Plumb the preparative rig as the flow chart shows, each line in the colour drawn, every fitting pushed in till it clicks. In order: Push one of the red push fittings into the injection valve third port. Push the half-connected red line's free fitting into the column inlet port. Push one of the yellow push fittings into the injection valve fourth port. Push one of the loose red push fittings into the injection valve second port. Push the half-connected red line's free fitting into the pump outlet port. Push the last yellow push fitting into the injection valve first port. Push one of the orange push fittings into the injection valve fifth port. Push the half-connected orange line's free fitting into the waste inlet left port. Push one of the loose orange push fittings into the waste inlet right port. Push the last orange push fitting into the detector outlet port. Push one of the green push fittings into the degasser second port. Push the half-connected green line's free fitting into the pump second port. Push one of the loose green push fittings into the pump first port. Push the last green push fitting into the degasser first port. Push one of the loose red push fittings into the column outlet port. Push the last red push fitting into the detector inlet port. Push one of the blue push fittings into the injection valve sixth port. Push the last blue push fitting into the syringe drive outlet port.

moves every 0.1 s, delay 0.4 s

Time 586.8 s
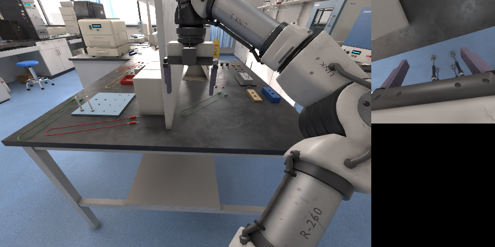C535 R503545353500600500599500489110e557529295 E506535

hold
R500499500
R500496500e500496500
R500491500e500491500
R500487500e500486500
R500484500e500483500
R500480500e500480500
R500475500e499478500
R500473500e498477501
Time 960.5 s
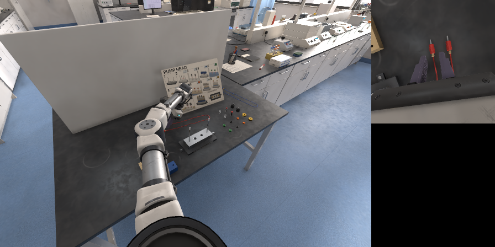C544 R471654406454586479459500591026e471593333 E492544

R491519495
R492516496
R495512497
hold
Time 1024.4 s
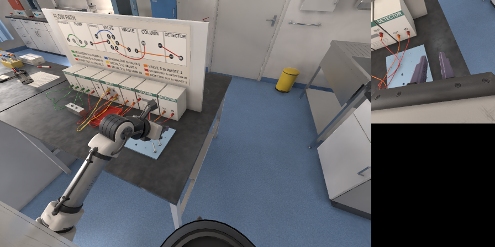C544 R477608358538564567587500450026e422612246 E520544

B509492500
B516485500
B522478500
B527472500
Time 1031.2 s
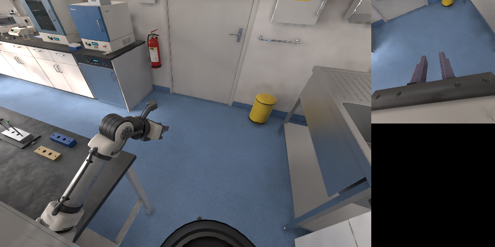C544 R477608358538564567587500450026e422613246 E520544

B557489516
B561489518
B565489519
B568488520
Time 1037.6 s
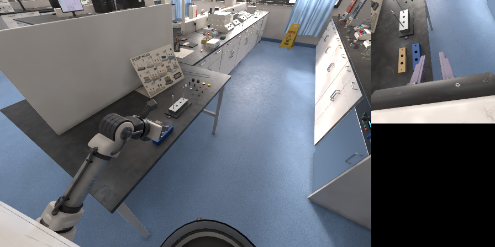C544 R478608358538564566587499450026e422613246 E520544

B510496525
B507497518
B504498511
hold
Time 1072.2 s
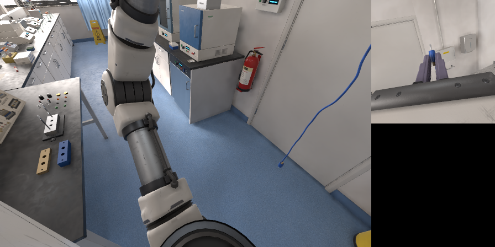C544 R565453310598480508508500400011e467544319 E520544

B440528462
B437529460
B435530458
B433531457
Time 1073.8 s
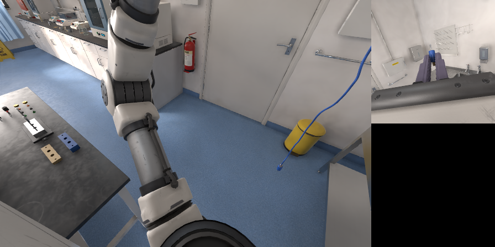C544 R565452310597479508509500400011e467544319 E520544

B447525466
B451522469
B455520472
B459518475
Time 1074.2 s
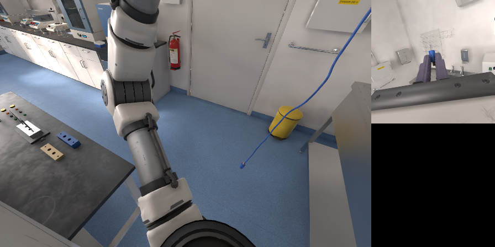C544 R565452310598479508509500400011e468544321 E520544

B464516478
B470513481
B475511484
B481508487
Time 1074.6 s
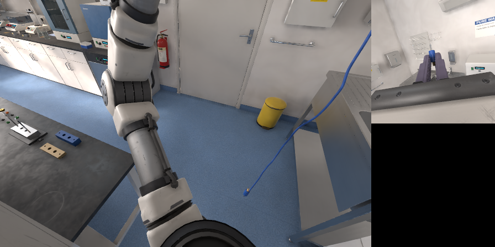C544 R565452310598479508509500400011e468544320 E520544

B486506491
B492503495
B496501498
B496500500
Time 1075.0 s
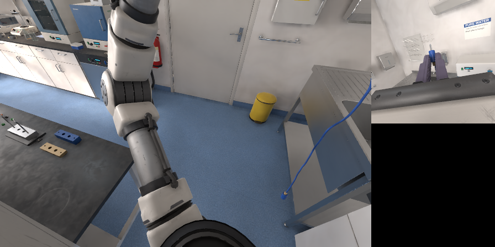C544 R565452310598479508509500400011e468544321 E520544

B490500500
B483500500
B476500500
B470500501
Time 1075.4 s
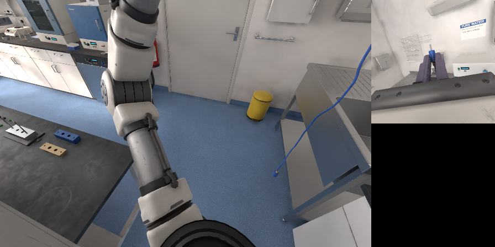C544 R565452310598479508509500400011e468544321 E520544

B464500500
B459500500
B454500500
B448500501
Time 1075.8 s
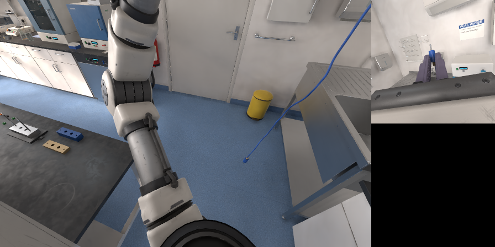C544 R565452310598479508508500400011e467544320 E520544

B444500500
B439500500
B436500500
B432500501
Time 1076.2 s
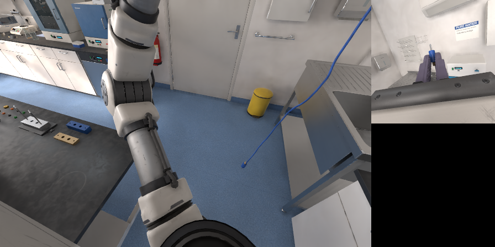C544 R565453310598479508508500400011e467544318 E520544

B429500501
B427500500
B425500500
B423500500
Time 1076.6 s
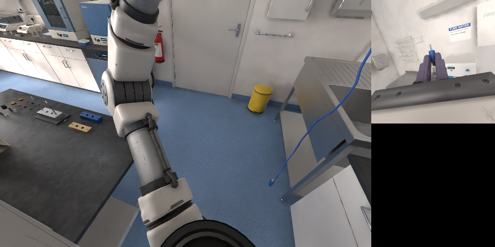C544 R565453310598479508508500400011e467544318 E520544

B422500501
B421500501
B422500501
B422500500
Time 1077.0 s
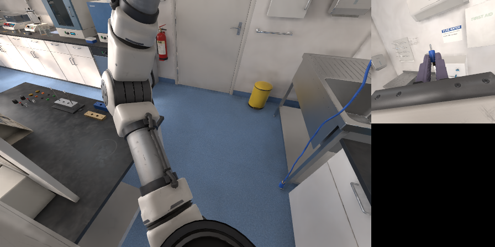C544 R565453310598479508509500400011e467544317 E520544

B424500500
B425500500
B427500500
B430500500
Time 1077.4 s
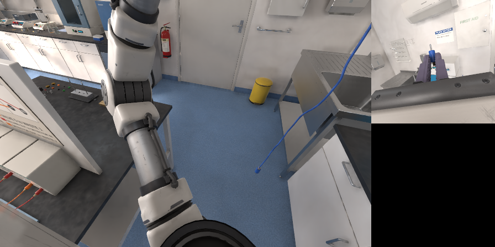C544 R565452310597479508509500400011e467544318 E520544

B433500501
B437500501
B440500500
B445500500
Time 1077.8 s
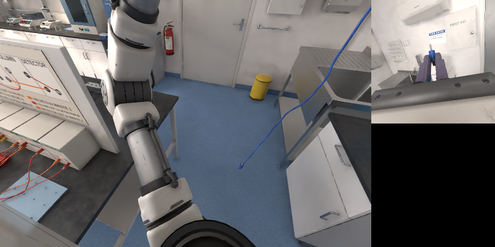C544 R565452310597479508509500400011e467544318 E520544

B450500500
B455500501
B461500500
B466500500
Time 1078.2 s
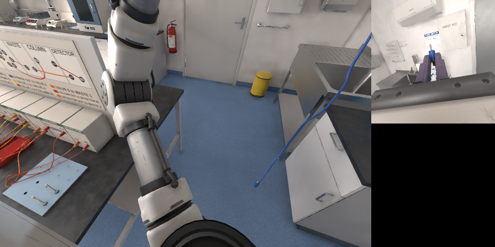C544 R565452310597479508509500400011e467544319 E520544

B472500500
B478500500
B485500500
B491500500
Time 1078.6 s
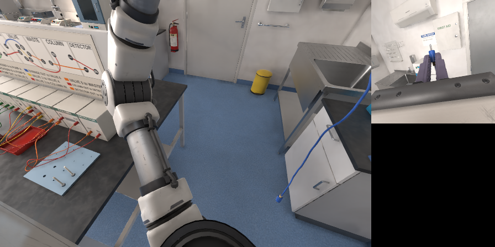C544 R565452310597479508509500400011e468544320 E520544

B497501501
B498504505
B497508511
B494513518
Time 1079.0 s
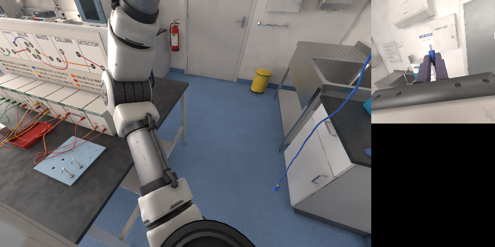C544 R565452310597479508509500400011e468544321 E520544

B492518524
B489523531
B487527537
B486531542
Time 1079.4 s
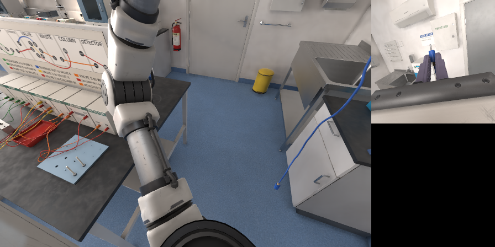C544 R565453310598480508509500400011e466544321 E520544

B484535546
B483538551
B481540555
B480542558
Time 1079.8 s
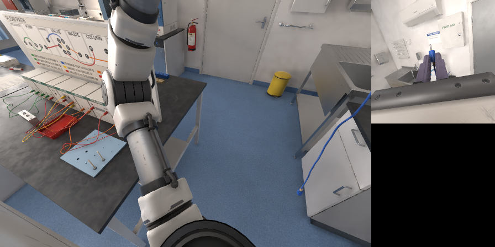C544 R565453310598479508508500400011e464544321 E520544

B479543559
B479544561
B478545561
B478545561
